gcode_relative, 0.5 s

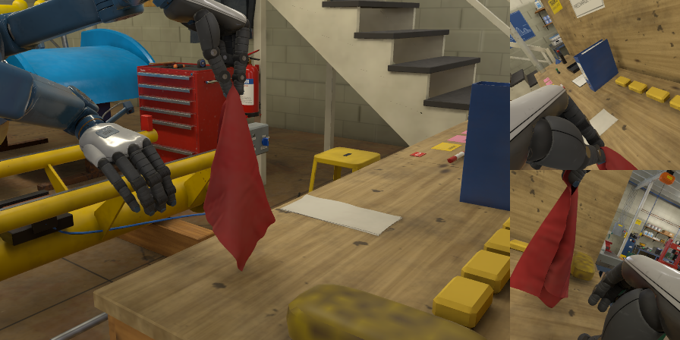R 597 -377 998, 44 -19 -88, 43 -82 39, 50, tips 21 31 176, 30 102 178, 6 102 177, -18 103 172, -39 106 155. L 749 -365 1220, 18 -15 -97, -89 -45 -10, 0, tips 18 -57 178, 24 -75 179, 9 -64 89, -15 -61 79, -31 -60 72. Camera 682 -1381 1345, 10 96 -28, 99 -11 -1

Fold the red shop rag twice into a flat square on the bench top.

T1 G91 G1 X5.3 Y9.7 Z0.5 A-4.8 B1.2 C-3.3 S50.3
T2 G91 G1 X-0.1 Y-0.1 Z0.1
